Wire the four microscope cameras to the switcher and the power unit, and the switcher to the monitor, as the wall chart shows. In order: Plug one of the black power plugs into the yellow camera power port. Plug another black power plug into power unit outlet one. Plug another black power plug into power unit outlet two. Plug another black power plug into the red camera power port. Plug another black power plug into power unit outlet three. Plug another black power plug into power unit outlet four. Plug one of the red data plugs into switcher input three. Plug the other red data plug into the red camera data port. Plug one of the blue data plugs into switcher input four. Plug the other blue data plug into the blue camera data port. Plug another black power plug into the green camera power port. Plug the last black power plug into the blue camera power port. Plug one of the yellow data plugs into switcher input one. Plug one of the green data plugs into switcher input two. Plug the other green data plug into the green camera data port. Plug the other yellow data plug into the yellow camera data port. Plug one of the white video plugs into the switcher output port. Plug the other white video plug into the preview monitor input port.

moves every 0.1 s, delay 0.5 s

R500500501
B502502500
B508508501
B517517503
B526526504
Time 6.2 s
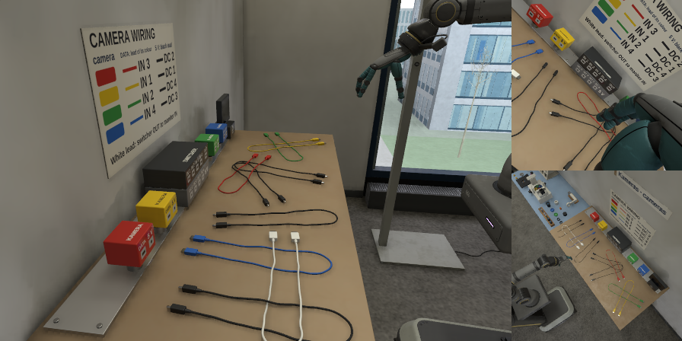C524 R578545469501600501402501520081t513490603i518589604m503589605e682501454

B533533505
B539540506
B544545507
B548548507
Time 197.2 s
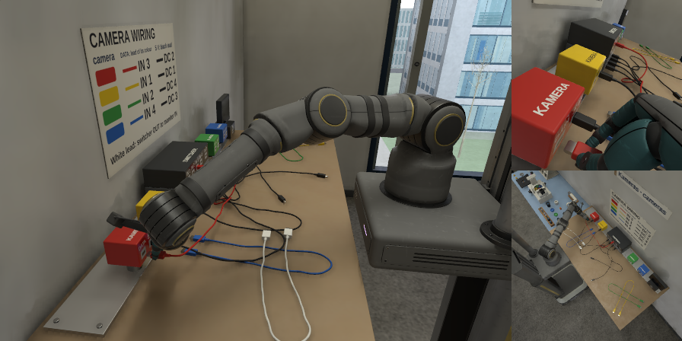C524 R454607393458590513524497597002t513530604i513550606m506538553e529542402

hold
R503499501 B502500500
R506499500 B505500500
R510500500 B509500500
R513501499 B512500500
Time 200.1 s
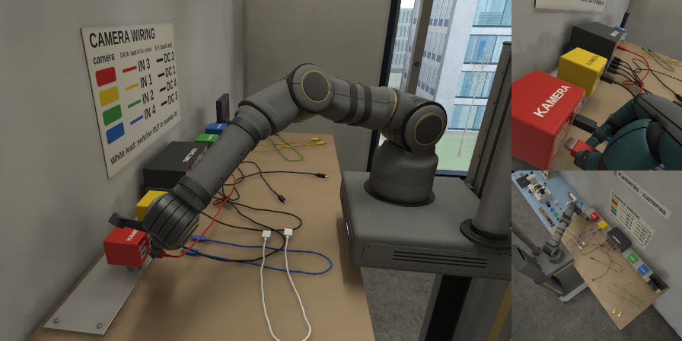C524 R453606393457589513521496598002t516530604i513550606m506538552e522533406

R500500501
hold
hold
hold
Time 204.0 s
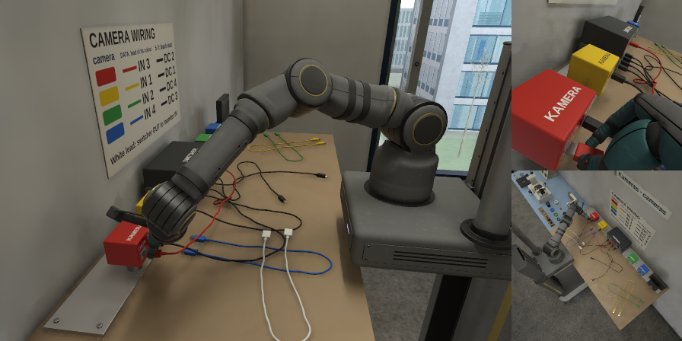C524 R451607393458591505516502599002t512530604i513550606m506537553e521531410

R503499500
Rt504512496i502488496
R502500501t503507498i501493498
hold
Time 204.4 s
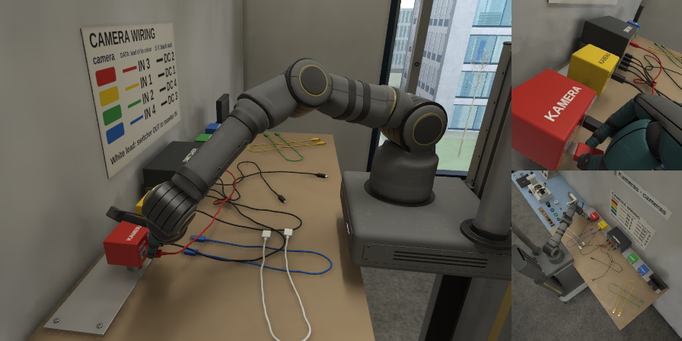C524 R451607393458591505516502599001t512530604i513549606m506537553e521531410

Rt501507498
hold
hold
R500499499504500498500
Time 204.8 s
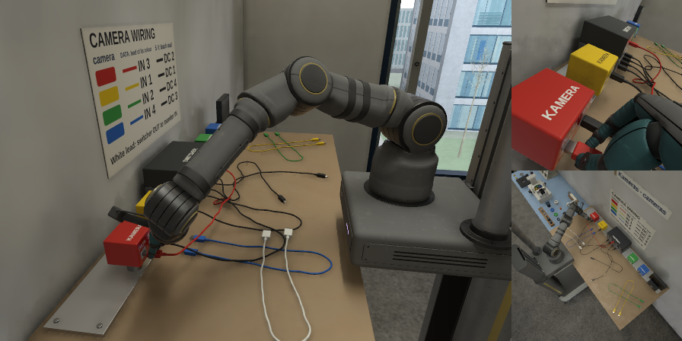C524 R452607393458591505516502599002t514529604i513549606m506537553e521530410

R500499499507500496500
R500499498507500496500
R500499499505500497500
R499499501
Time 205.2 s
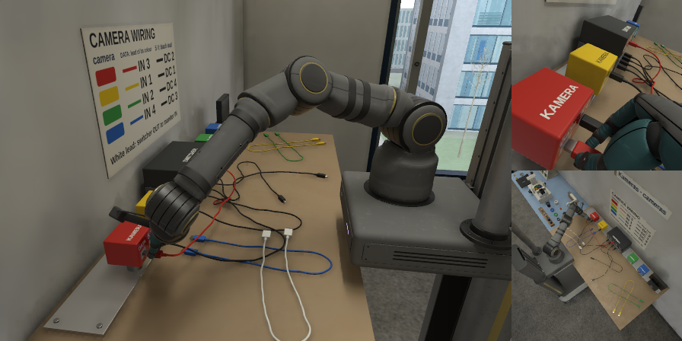C524 R452607393458591505516502599002t515529604i513550606m506537553e521530410

R498499501
R497499501
R497499501
R497499501
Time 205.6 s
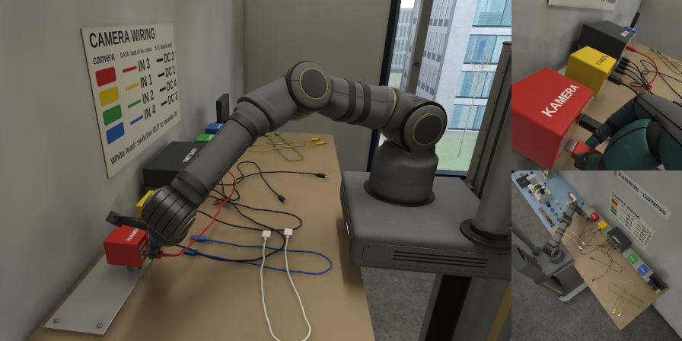C524 R452607393461592509516497599002t515529604i513550606m506537553e521532408

hold
R498500501
Rt501509497i502490496
Rt501510497i502488496
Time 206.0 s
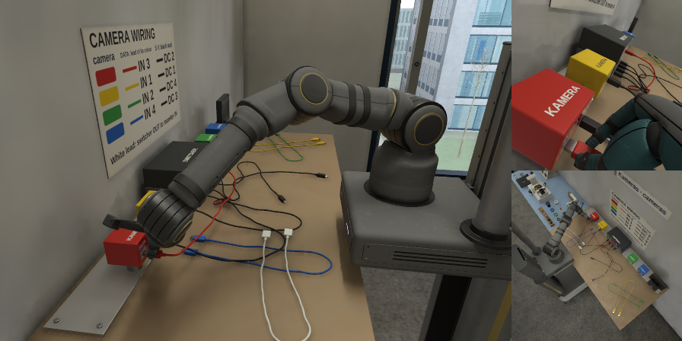C524 R452607393462592511516494599002t514529604i513550606m506537553e521534407

Rt501512496i502486495
Rt502513496i502485495
Rt503515495i503483494
Rt503518493i504480491
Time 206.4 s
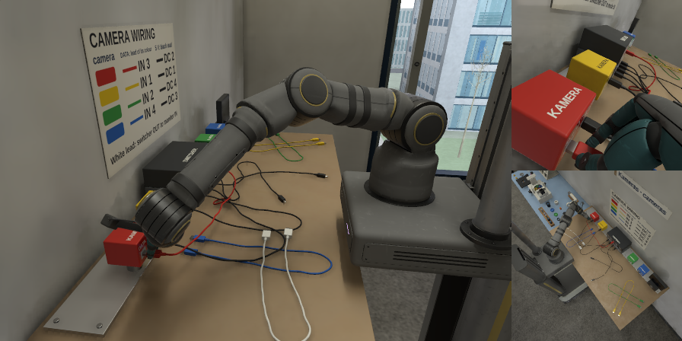C524 R451606393462592511516494599002t514529604i513550606m506537553e521534406

Rt504524489i505474487
R498500500500501500500
R496500500500502500500t504525488i505474486
R495500500500503500500i505473486
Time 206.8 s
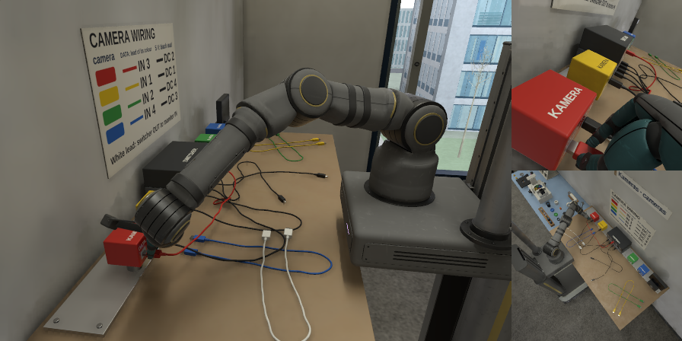C524 R451607393462592512516494599002t513529604i513550606m506537553e521535406

R494501500500503500500
R493501499500503501500t504524489
R492501500
R492500500
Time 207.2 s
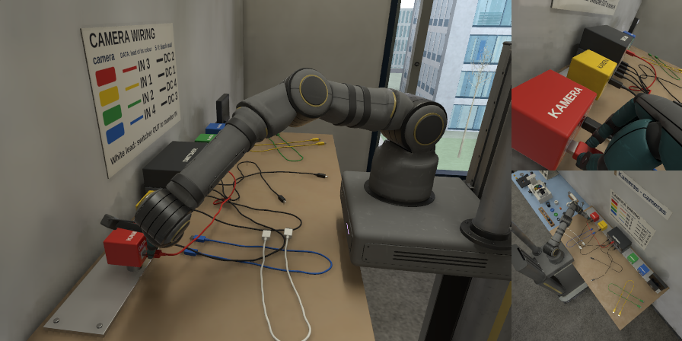C524 R451607393462592512517494598001t513530604i513550606m506537553e521535406

R491500500
R491501500t507523490
R492501500499500500500
hold
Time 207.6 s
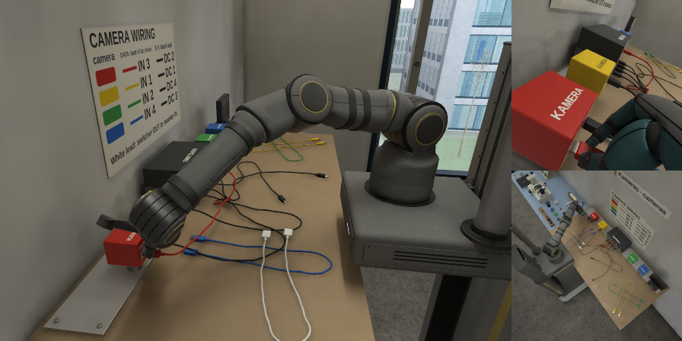C524 R450607393463592513520494598000t512531603i513550606m506537553e521537405

Rt510521490
hold
hold
hold
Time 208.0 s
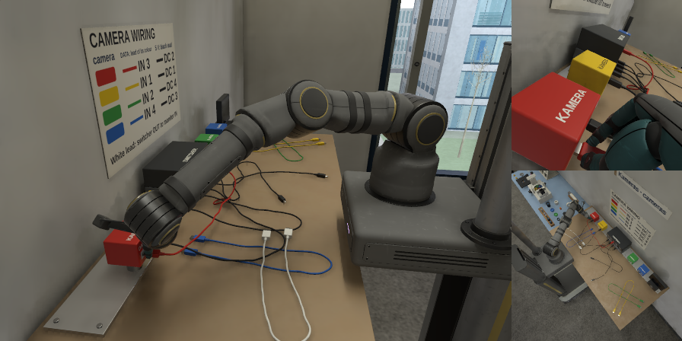C524 R449607393463592514521494598000t509532603i513551606m506537553e521540404

hold
hold
R498501501500497501500
R500500501500495501500
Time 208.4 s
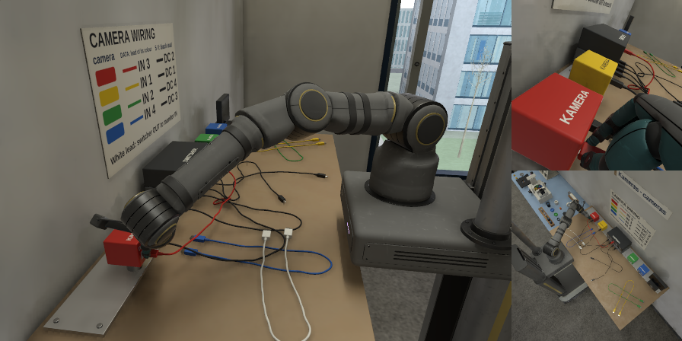C524 R448607393463592513521494598000t511532603i513551606m506537553e521540404

R501500502500493500500
R502500502500492500500
R503500502500492500500
R503499502499493500500
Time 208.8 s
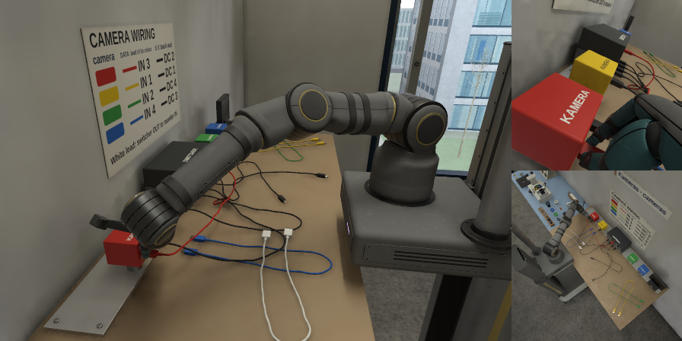C524 R448607393463592513521494598000t511532603i513551606m506537553e521540404

R503499502499494500500
R503499502499495500500
R503499501500497500500
hold
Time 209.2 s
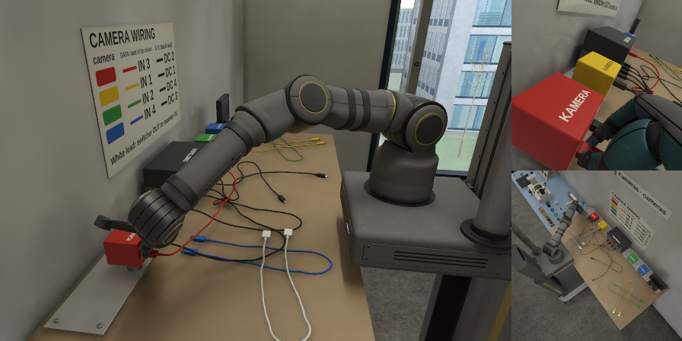C524 R449607393462592511514494599000t513531604i514551606m506537553e521535406

hold
hold
hold
hold
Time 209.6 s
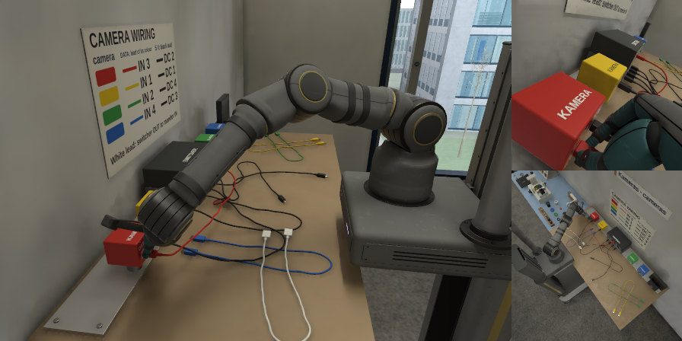C524 R449607393461592508508495600000t516531604i514550606m506537553e521533408

hold
hold
hold
hold
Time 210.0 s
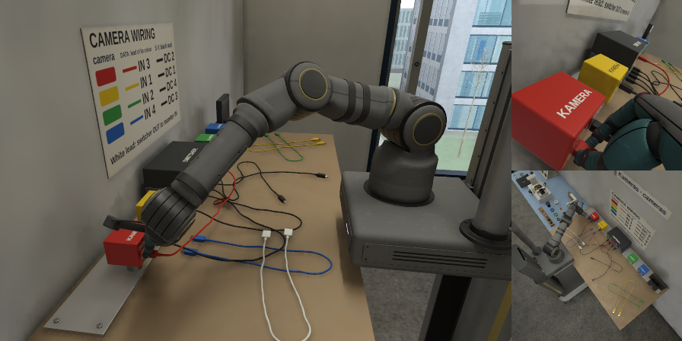C524 R449607393461592508507494600000t517530604i514550606m506537553e521532408

hold
Rt501520491i504476488
Rt500509497i501489496
Rt500499500i500501500
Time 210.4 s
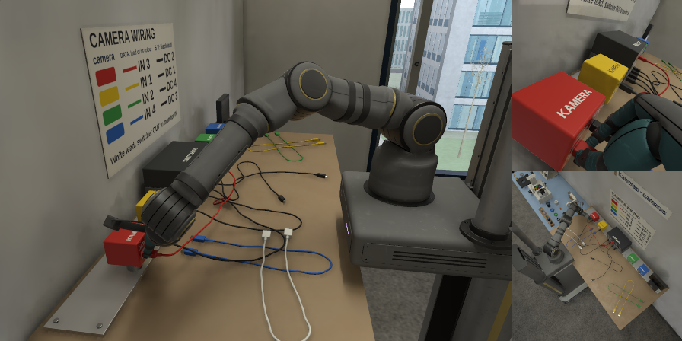C524 R449607393461592508507494600000t517530604i514550606m506537553e521532408

hold
Rt500499500i500502500
Rt500498500i500501500
R500499501t500496500i500504500
Rt498491500i500508499m500498503
Rt497493500i499507499m500499506
Rt497495500i499504499m500499506
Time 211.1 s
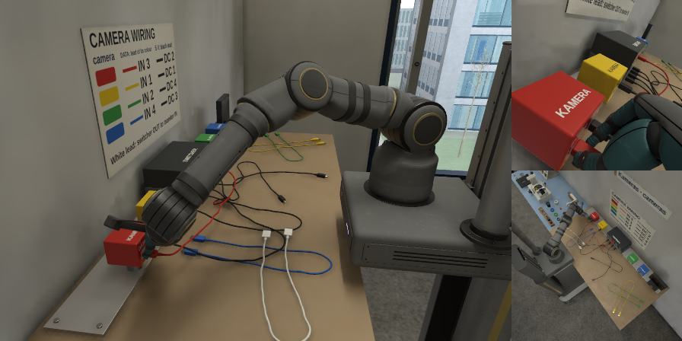C524 R449607393461592508507494600004t517528604i514552606m506537553e521532408

Rm500500505
Ri500499500m500501504
hold
Rt499500500
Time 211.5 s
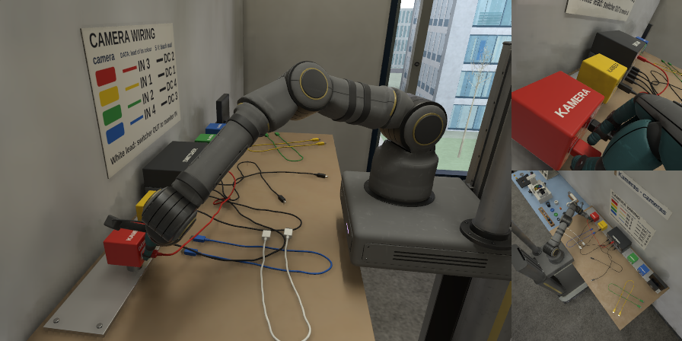C524 R450607393461592508507494600013t515521604i513559605m506536556e521532408

hold
hold
R505494500t500498500i500502500
R512488500
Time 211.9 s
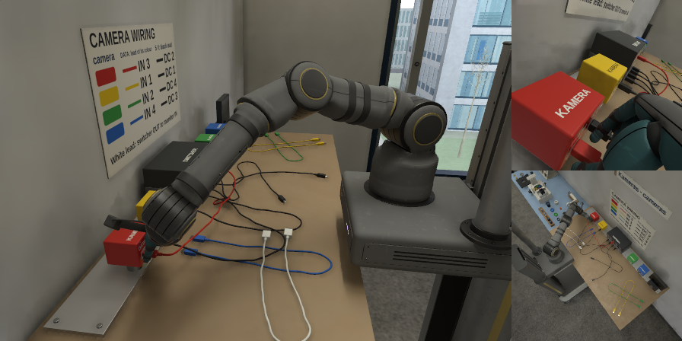C524 R449607393461592508507494600016t514520604i513559605m506537561e521532408

R523482502499501501500
R533480505498503503500
R541481509498505505500
R547484513497508506500
R549487517497509507500
R549491520496509507500
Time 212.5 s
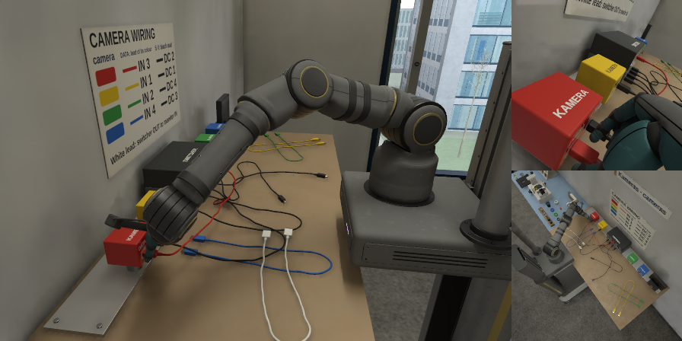C524 R451605393461592508507494600018t513518604i513560605m506537562e522528409

R545500527497507505500
R540508533
R536515538
R534518540
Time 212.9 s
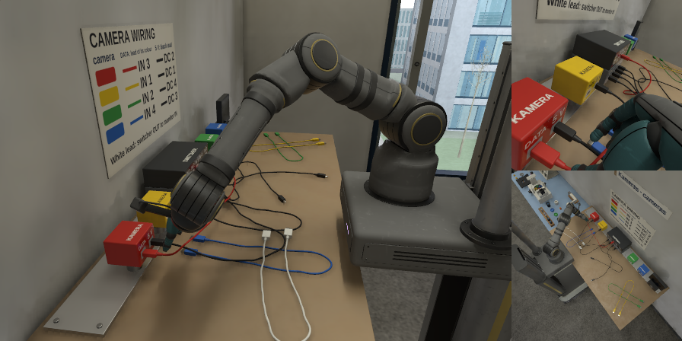C524 R463599395456590507512498599019t513518604i513561605m506537562e527516414

R533519541500501500500
R530521540
R519526536500502500500
R506532531
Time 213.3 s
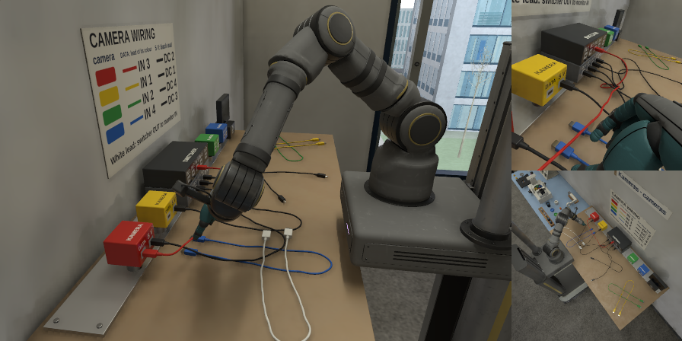C524 R475599401452587508518501598019t513518604i513561605m506537562e531509417

R491535525500502499500
R479535520500502499500
R471527516
R467519513
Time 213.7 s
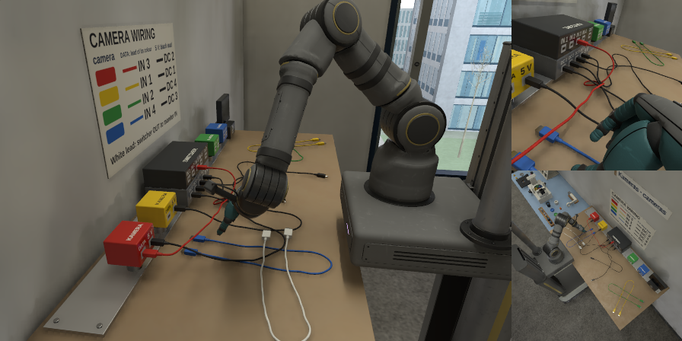C524 R486605415451587508519502598019t513518604i513561605m506537562e535505422

R468511510
R471507508
R476504506
R481504505
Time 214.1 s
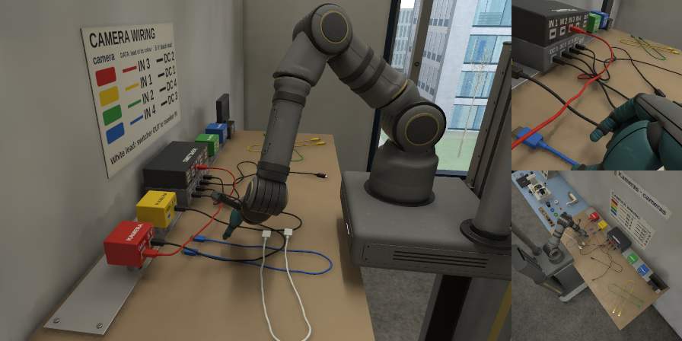C524 R484616422452587509521501598019t513518604i513561605m506537562e528512423

R485503504
R489504503
R493503502
hold
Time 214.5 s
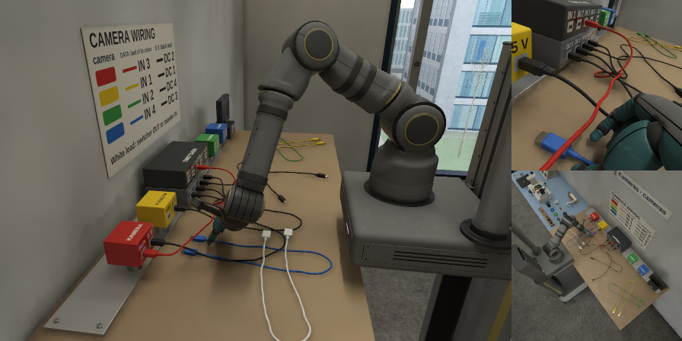C524 R474620425452587509522501598019t513518604i513561605m506537562e525517424

hold
hold
Rt500502500i500498500
Rt500505500i500496500
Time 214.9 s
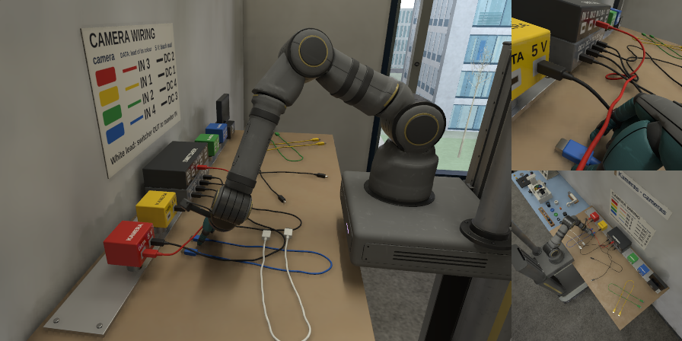C524 R470621426452587509522501598019t513518604i513561605m506537562e524519425

hold
Ri500496500
Rt499504500i500495500
hold
Rt499503500i500495500
Rt499504500i500495500
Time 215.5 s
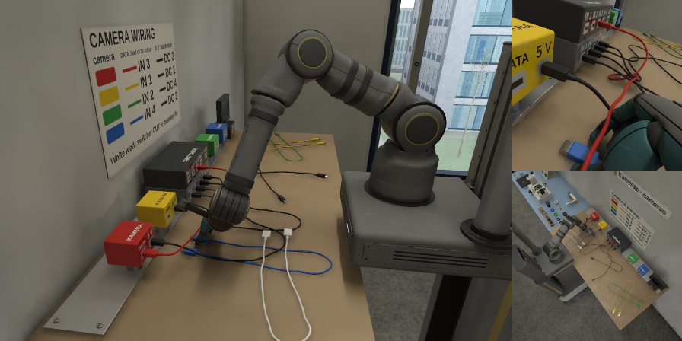C524 R469621427452587509522501598016t514520604i513559605m506537562e524519425

Rt499504500i500495500
Rt499504500i500494500
Rt499505500i500493500
Rt500505499i501492498
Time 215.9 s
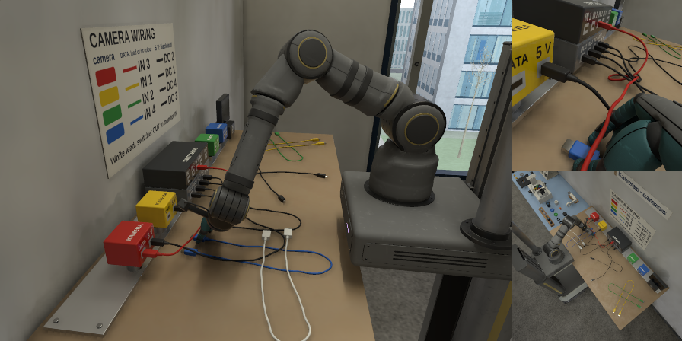C524 R469621427452587510522501598010t513524604i513556605m506537562e524519425

Rt501516495i503482494m500500498
Rt502525490i505473488m500500497
R506499499t502527488i505473487
R513496498500499500500m500500497
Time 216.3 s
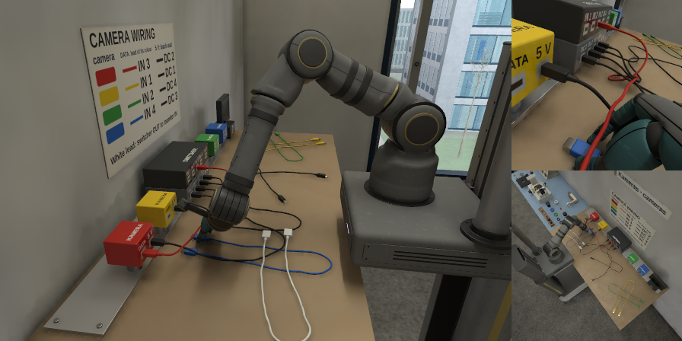C524 R469621427452587510522501598006t513527605i513553606m506537562e524519425

R524494498500500500500
R533491498500502500500t502523491i504476489m500500497
R540492499500506500500t502516495i502483494
R543493501500509500500t502513496i502486495m500500497
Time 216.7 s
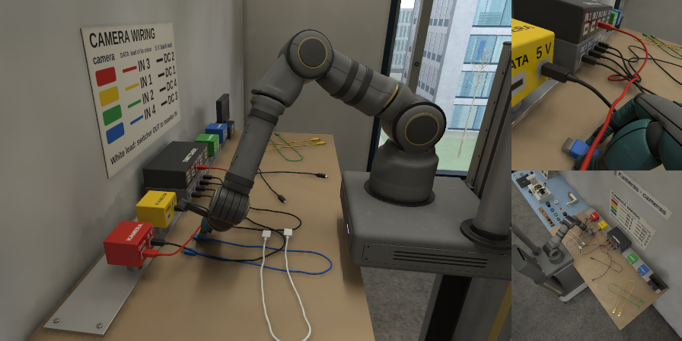C524 R469621427452587510522501598003t513528605i513550606m506537560e524519425

R540493508500513500500t502515495i503484494
R534493516500516500500t502518494i503482493m500500498
R527492524500520499500t502520493i503480492m500501498
R522492529500522499500t502518494i503482493
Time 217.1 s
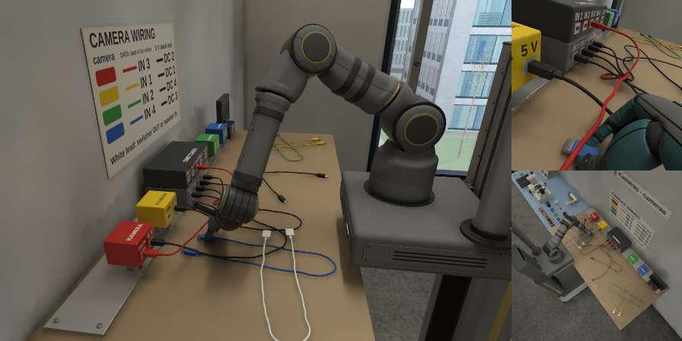C524 R475619426452587509522501598003t512528605i514550606m506537557e526516424

R520492532500523499500t502514496i502486495
R519492534500523500500
R517492537500521500500
R515494539500518500500
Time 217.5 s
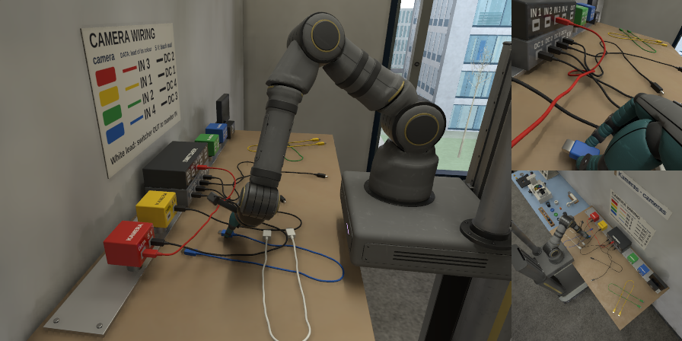C524 R488617428453587516535502594004t512528605i513551606m506537554e529511425

R513495543500514499500
R512497545500510499500
R512497546500508500500e509494521
R511498546500507500500
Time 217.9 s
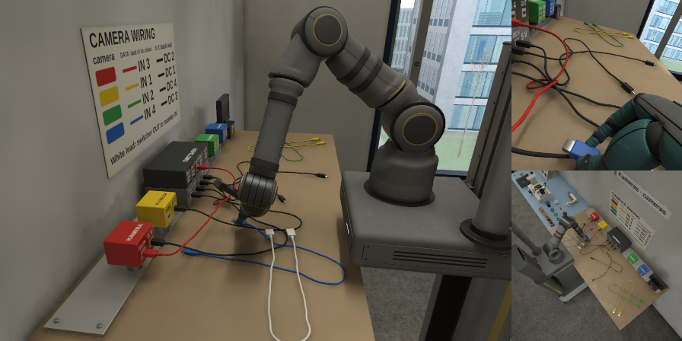C524 R495615438458587526556502583005t512527605i513551606m506538553e531509429

R511498546501507500500
R510498546500508500500
R510498546500508500500
R509497546500507500500
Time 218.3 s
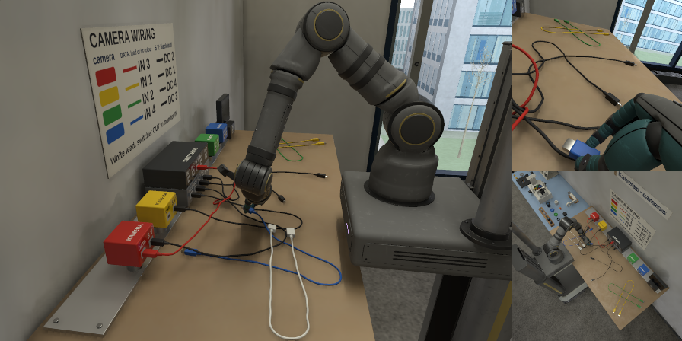C524 R499613451463587532568502574005t512527605i513550606m506538553e534507435

R508496546
R506495546501500500500
R502494547500493500500
R498492547500488500500t502516495i503485495
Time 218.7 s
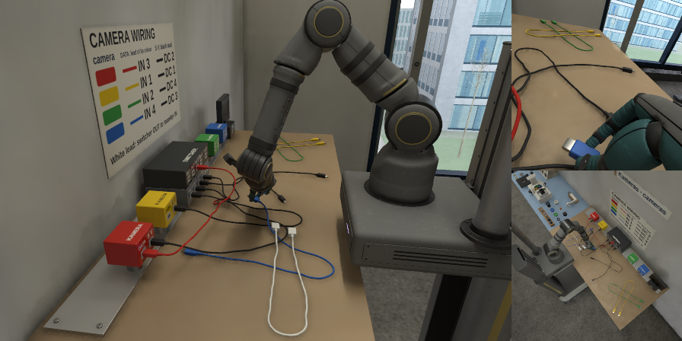C524 R502613463465587534572501569005t512527605i513550606m506538553e535506439

R496491547500484500500t501515495i502486495
R495490546500483500500t502517494i503484494
R492490542501482500500t502520493i503481493
R488489536501481500500t502522492i504479492
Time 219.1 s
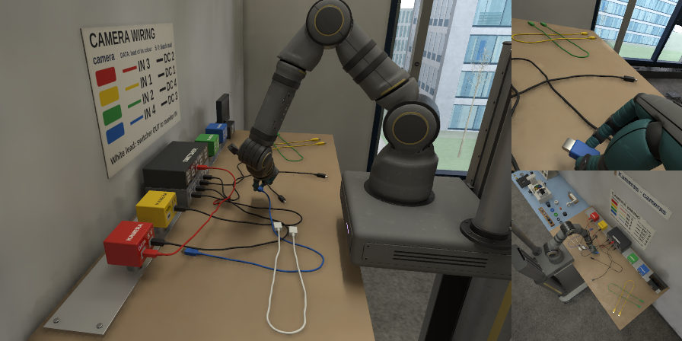C524 R505612479467587536576501565005t512527605i513550606m506538553e539504445

R480488523500479500500t503524491i504477490
R473486511500478500500t503526489i505475488
R467485501500477500500t503524490i505477489
R464484497500477501500t502517494i503484494
